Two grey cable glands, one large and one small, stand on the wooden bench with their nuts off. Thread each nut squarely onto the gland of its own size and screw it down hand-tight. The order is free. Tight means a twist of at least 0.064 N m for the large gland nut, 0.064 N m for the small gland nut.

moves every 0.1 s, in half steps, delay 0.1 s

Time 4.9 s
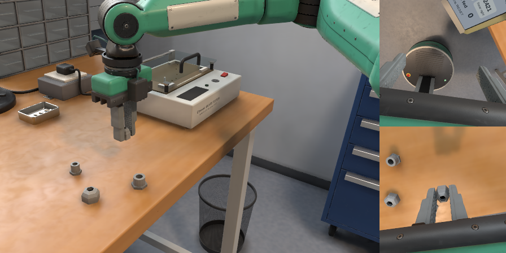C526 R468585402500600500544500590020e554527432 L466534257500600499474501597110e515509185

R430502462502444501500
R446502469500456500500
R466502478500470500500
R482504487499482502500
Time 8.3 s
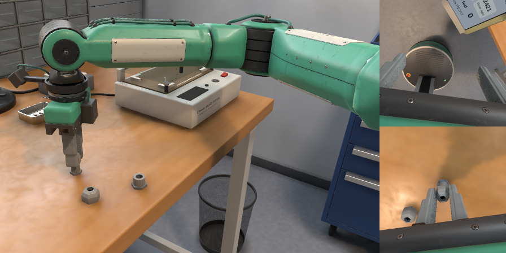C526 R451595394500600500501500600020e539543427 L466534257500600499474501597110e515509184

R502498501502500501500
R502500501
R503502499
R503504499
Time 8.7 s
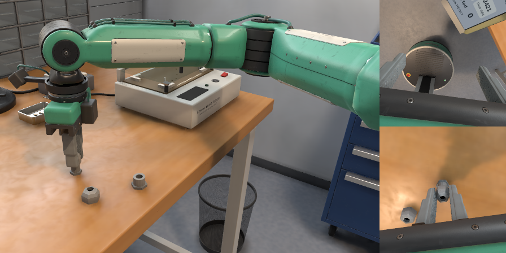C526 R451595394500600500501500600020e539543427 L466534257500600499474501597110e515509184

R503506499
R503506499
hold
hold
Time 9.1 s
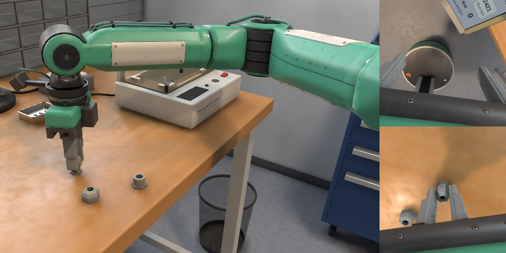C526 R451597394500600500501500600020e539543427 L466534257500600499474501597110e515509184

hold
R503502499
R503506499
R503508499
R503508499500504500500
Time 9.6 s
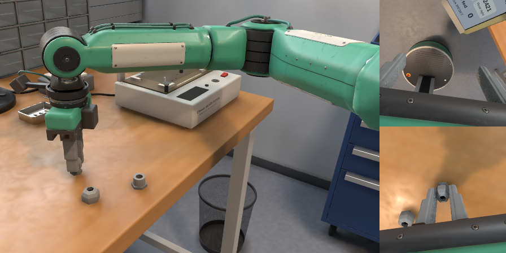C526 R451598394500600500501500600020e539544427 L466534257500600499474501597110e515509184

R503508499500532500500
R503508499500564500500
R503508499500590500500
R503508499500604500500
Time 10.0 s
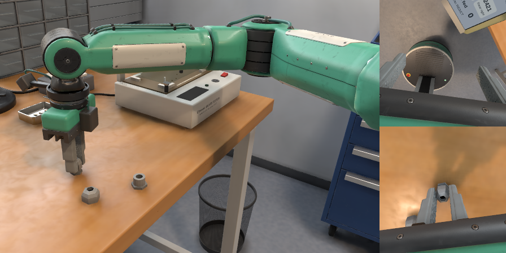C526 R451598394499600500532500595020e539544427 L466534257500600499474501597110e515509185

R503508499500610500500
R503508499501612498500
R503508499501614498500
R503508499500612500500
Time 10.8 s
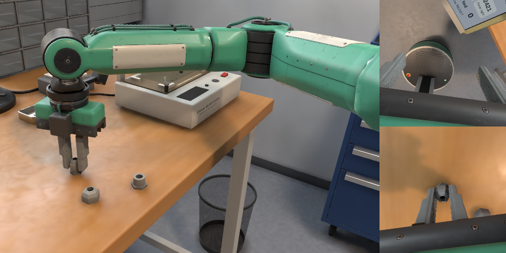C526 R451598394499600500592501461020e539544427 L466534257500600499474501597110e515509185

R503508499501614498500e496502498
R503508499500612500500
R503508499500612500500
R503508499500612500500
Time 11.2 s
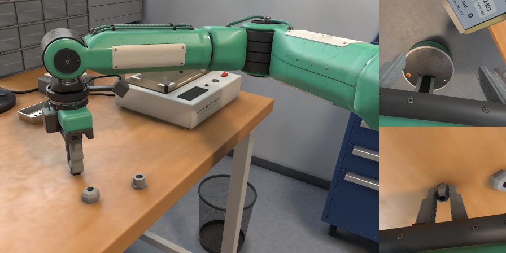C526 R451598394499600500533501406020e539544427 L466534257500600499474501597110e515509185

R503508499500612500500
R503508499500612500500
R503508499500612500500
R503508499500612500500
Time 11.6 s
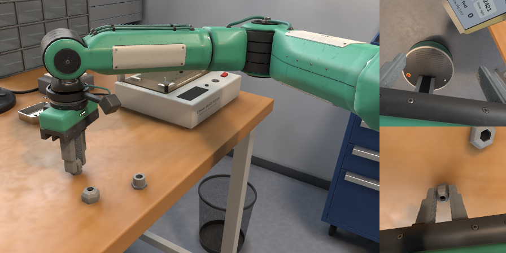C526 R451598394500600500453500412020e539544427 L466534257500600499474501597110e515509185

R503508499500612500500
R503508499500614500500
R503508499500614500500
R503508497500612500500
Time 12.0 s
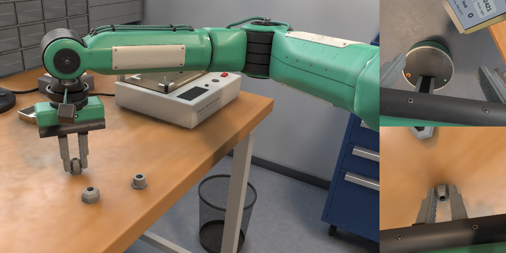C526 R451598394500600500403500476020e539545427 L466534257500600499474501597110e515509185

R503508497500612500500
R503508497500610500500
R503508497500592500500
R503508499500568500500
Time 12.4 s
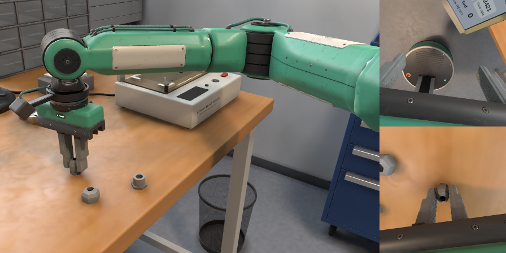C526 R451598394500600500415500553020e539545427 L466534257500600499474501597110e515509185

R503508499500538500500
R503508499501514498500
hold
hold
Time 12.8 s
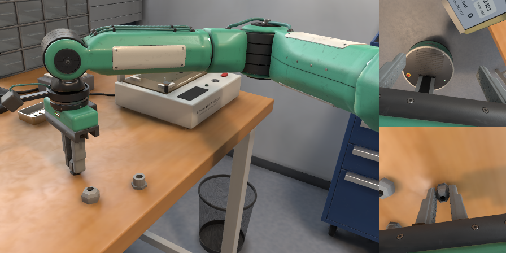C526 R451598394500600500430500571020e539545427 L466534257500600499474501597110e515509185

R503502497
R503498497500500500514
R503498499500500500510
R504496500
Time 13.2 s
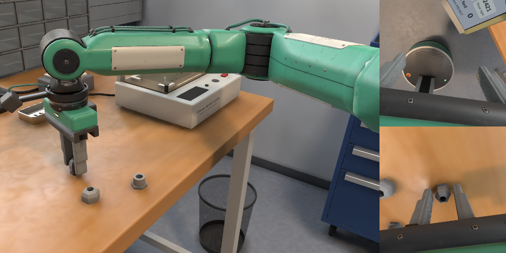C526 R451599394500600500430500571030e539545427 L466534257500600499474501597110e515509185

hold
R503496499500492500500
R501498498500452500500e496500498
R500498500500410500500
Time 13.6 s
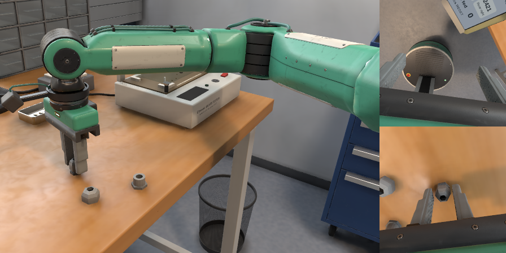C526 R451598394500600500420500560030e539545427 L466534257500600499474501597110e515509184

R500496500500388500500
R503498499500384500500
R503498497500382500500
R503498499500384500500
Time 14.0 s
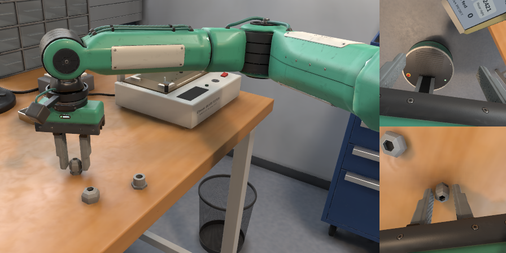C526 R451598394500600500402500480030e539544427 L466534257500600499474501597110e515509184

R503498499500384500500
R503496499500386500500
R503496499500382500500
R503498499500384500500
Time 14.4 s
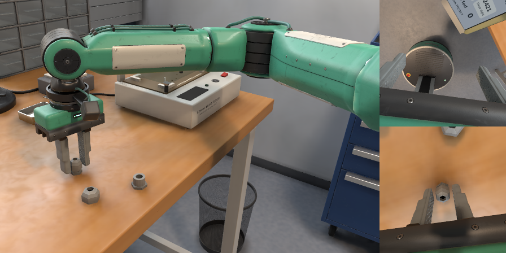C526 R451598394500600500452500412030e539544427 L466534257500600499474501597110e515509184

R503498499501384498500
R503498499501384498500
R503498499500384500500
R503498499500384500500
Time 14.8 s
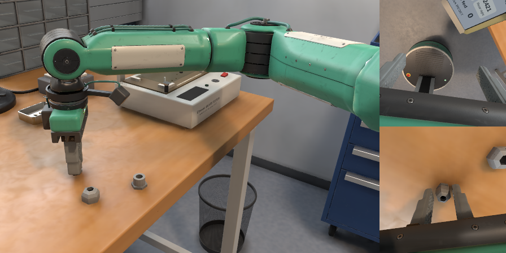C526 R451598394500600500536500407030e539544427 L466534257500600499474501597110e515509184

R503496499500384500500
R503496499500384500500
R503498499500384500500e495500498
R503498499500388500500
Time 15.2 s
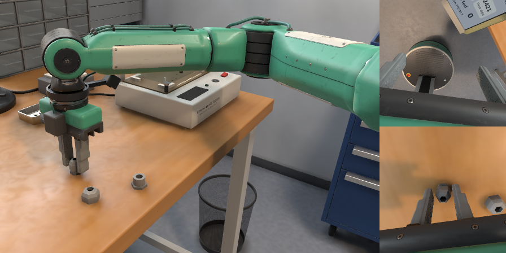C526 R451598394500600500594500467030e539544427 L466534257500600499474501597110e515509184

R503496499500404500500
R503498499500426500500
R501498498500454500500
R503498499500480500470
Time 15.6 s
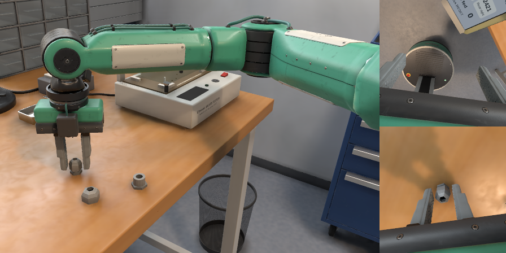C526 R451598394500600500597500523030e539544427 L466534257500600499474501597110e515509184

hold
hold
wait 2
R501502498
R501506498500506500500
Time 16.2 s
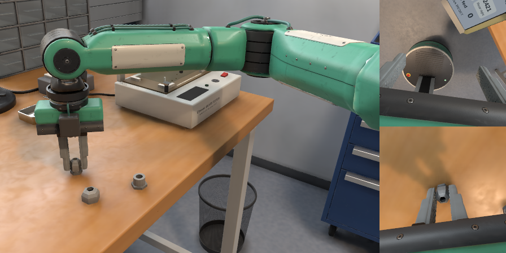C526 R451598394500600500597500525020e539544427 L466534257500600499474501597110e515509184

R503506499502538501500
R503506499502574501500
R503506499500596500500
R503506499500608500500
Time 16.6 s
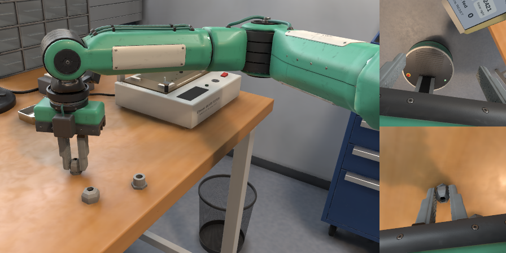C526 R451598394500600500598500480020e539544427 L466534257500600499474501597110e515509184

R501506498500614500500
R501506498500614500500
R501506498500614500500
R503506499500616500500
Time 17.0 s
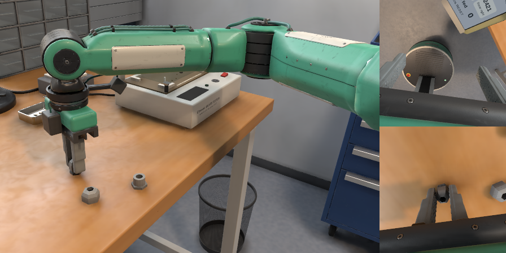C526 R451599394500600500550500413020e539545427 L466534257500600499474501597110e515509184

R503506499502614501500e500500500
R503506499502616501500
R502506501500614500500
R502506501500614500500
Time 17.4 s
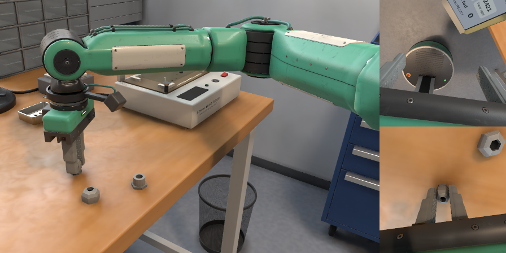C526 R451599394500600500468500405020e539544427 L466534257500600499474501597110e515509184

R502508501502614501500
R502508501502614501500
R502512501500616500500
R502514501500614500500
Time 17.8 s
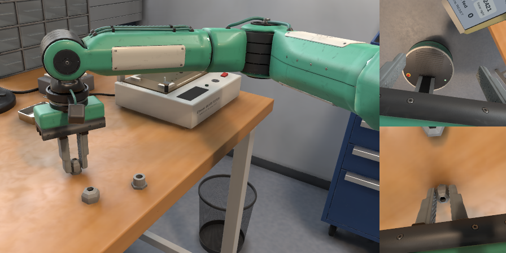C526 R451599394500600500408500460020e539545427 L466534257500600499474501597110e515509185

R502516501500614500500
R504518500500612500500
R504518500501602498500
R504518500501584498500
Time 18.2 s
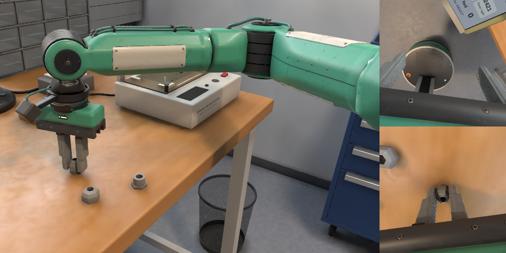C526 R451599394499600500408499539020e539545427 L466534257500600499474501597110e515509185

R504518500501564498500e498504499
R504518500501546498500e498502499
R504518500501526498500
hold
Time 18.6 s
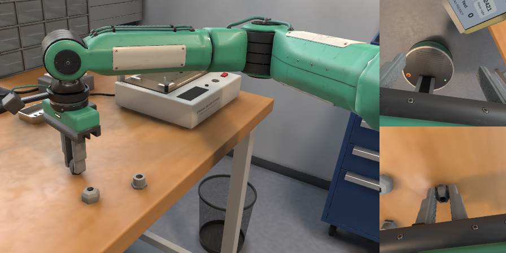C526 R451599394499600500427499568020e539544427 L466534257500600499474501597110e515509185

hold
R503508499
R503500499
R503498499
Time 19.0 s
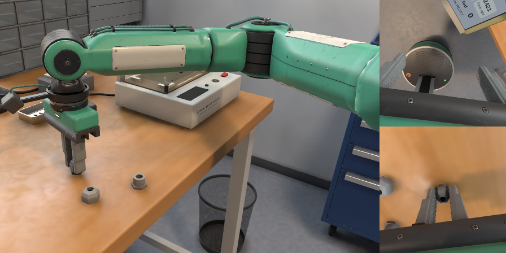C526 R451599394500600500427500569020e539545427 L466534257500600499474501597110e515509185

R503498499500500500518
hold
hold
hold
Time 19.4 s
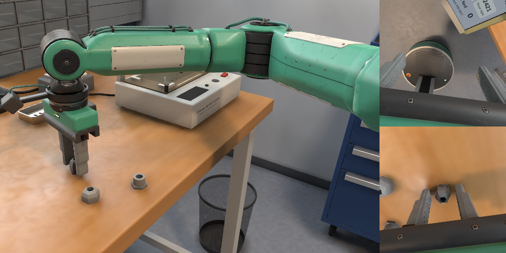C526 R451599394500600500427500569038e539545427 L466534257500600499474501597110e515509184

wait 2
R503476497500494500500
R503456497500484500507
R504454495499452502500
R505464494500418500500
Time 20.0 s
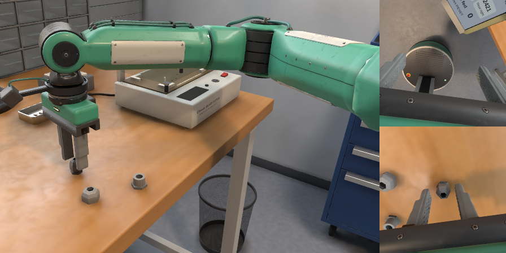C526 R451593394500600500421500561045e539543427 L466534257500600499474501597110e515509184

R506470492500402500500
R508472486500400500500
R513476482500400500500
R517482477500400500500
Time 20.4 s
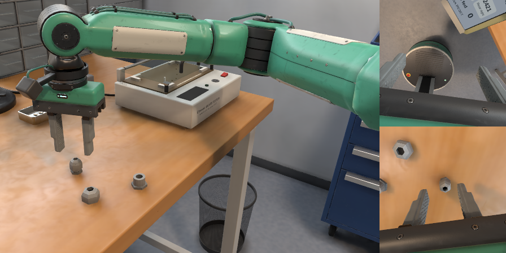C526 R452587392500600500400500494045e539543427 L466534257500600499474501597110e515509184

R518490475500400500500
R518494475500400500500
R519498473500400500500
R519500473500400500500
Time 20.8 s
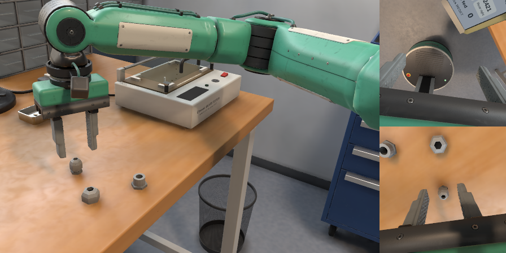C526 R456586387499600500431500427045e539542428 L466534257500600499474501597110e515509184

R519500473500400500500
R517502472501400498500
R517504472501400498500
R516506474500400500500
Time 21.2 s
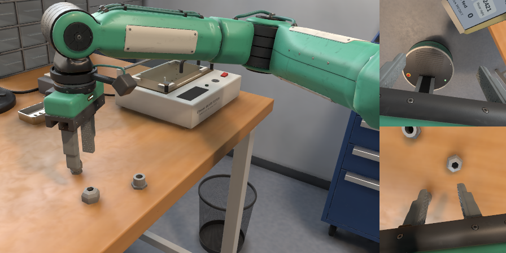C526 R459586381500600500499500400045e539543427 L466534257500600499474501597110e515509184

R518508475500400500500
R517510477500404500500
R515510481500416500500
R510510487500436500500
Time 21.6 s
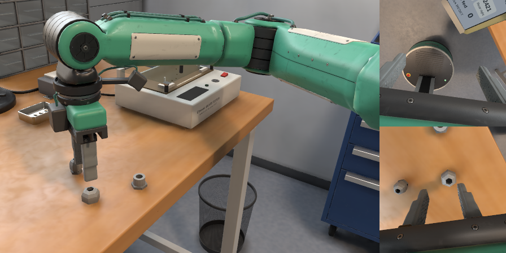C526 R462589376500600500566500425045e540543428 L466534257500600499474501597110e515509184

R506508492500456500500
R504506495500474500500
R503502499500488500500
hold
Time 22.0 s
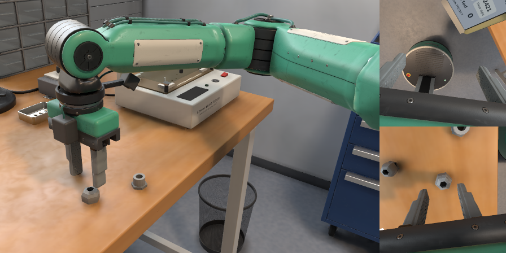C526 R463591375500600500585500448045e540543428 L466534257500600499474501597110e515509184

hold
hold
R504510500500500500500
R505524498
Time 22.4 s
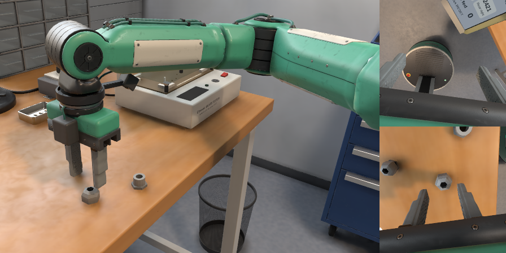C526 R463592375500600500586500448045e540543428 L466534257500600499474501597110e515509184

R505532498
R503534499
R502526501
R503518499
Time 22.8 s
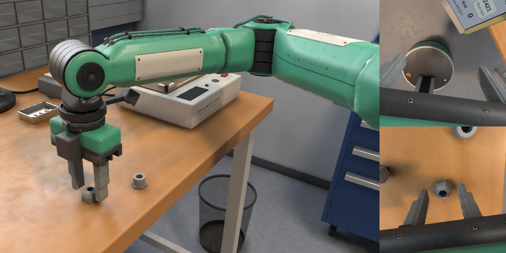C526 R463599375500600500586500448045e540543428 L466534257500600499474501597110e515509184

R503510499
hold
hold
R503498499500498500460
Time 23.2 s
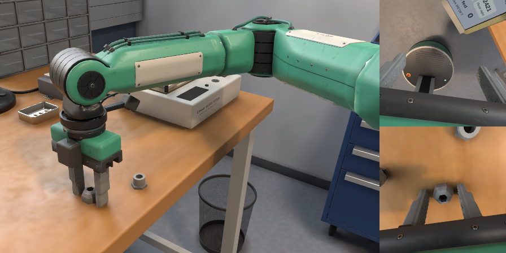C526 R463600375500600500586500448045e540544428 L466534257500600499474501597110e515509184

R503498499500498500460
R503498499500500500460
hold
hold
hold
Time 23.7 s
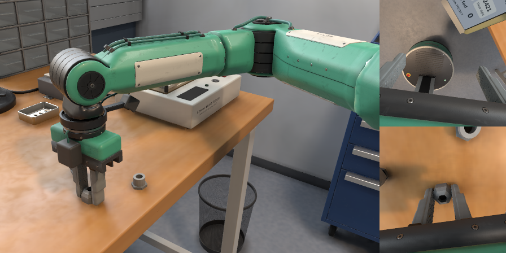C526 R463601375500600500586500449026e540544428 L466534257500600499474501597110e515509184

R503478499500488500500
R503460499500470500500
R504450500500442500500
R506450501500416500500
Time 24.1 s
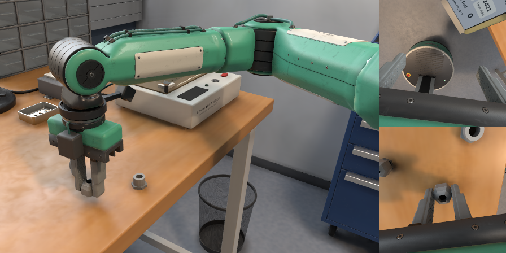C526 R464594375500600500595500470026e540543428 L466534257500600499474501597110e515509184

R514452504500402500500
R520458509500402500500
R530466516500402500500
R537474521500402500500
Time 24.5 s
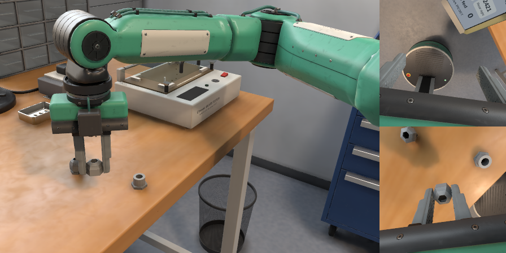C526 R467586377500600500591500541026e544537430 L466534257500600499474501597110e515509184

R542484523500402500500e545448516
R544492524500402500500e547452512
R543496526500402500500
R541498525500404500500
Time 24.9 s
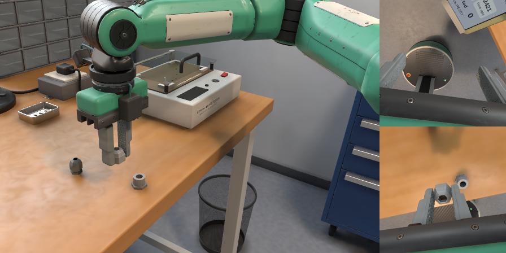C526 R476584383500600501540499592026e555525432 L466534257500600499474501597110e515509184

R537502521500418500500
R528502515500436500500
R520502509500456500500
R511502505500474500500
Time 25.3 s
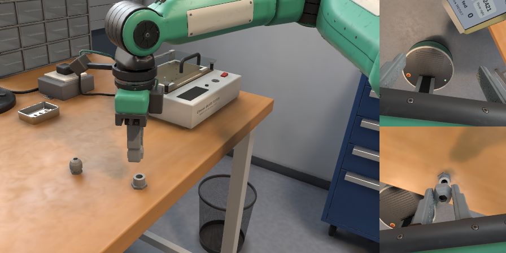C526 R482585386500600501492499600026e562518432 L466534257500600499474501597110e515509184

R505502502500486500500
R503500499
hold
hold
R503512497
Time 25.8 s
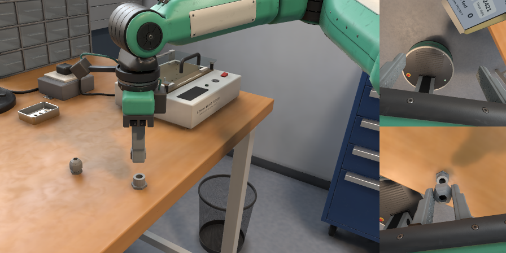C526 R482585387500600500485500599026e563517432 L466534257500600499474501597110e515509184

R503526497
R503534499
R504534500
R504526500
